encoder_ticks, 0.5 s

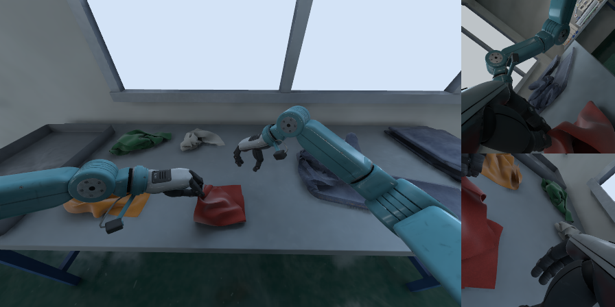R joints 76 24 -53 88 69 -75 -10, 588 -60 83, 0 0 -100, 50 87 0, 42, tips 15 18 124, 21 75 125, 4 75 125. L joints 96 64 -98 127 96 -16 -28, 457 91 106, 27 -41 -87, -18 86 -47, 0, tips 15 -43 124, 21 -54 127, 5 -42 123. Torso joints 203. Base. Head 0 40. Camera 199 0 466, 77 0 -64, 0 -100 0
2910,2325,1448,3048,2833,1191,1935,42,15,18,124,21,75,125,4,75,125,3142,2781,937,3498,3139,1865,1730,0,15,-43,124,21,-54,127,5,-42,123,203,0,0,2048,2048,2503

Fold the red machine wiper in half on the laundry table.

2909,2337,1470,3032,2868,1179,1940,44,15,18,124,21,76,125,4,76,125,3147,2774,965,3490,3202,1833,1683,0,19,-72,110,19,-30,116,5,-37,120,203,0,0,2048,2048,2503
